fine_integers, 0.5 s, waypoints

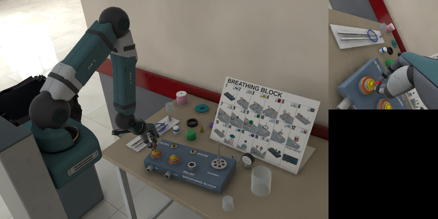R 435 3 112, 7 -23 -97, 95 31 0, 2, tips 16 34 124, 16 58 126, 6 44 68. Base. Camera -282 -839 996, 58 61 -54, 66 -74 -12
43489,321,11177,17259,23789,-2134,214,1564,3391,12430,1574,5810,12570,648,4400,6817,0,0,0

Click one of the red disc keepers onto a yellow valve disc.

43644,359,10935,17246,23770,-2135,0,1539,3783,12334,1586,5440,12448,640,4398,6864,0,0,1
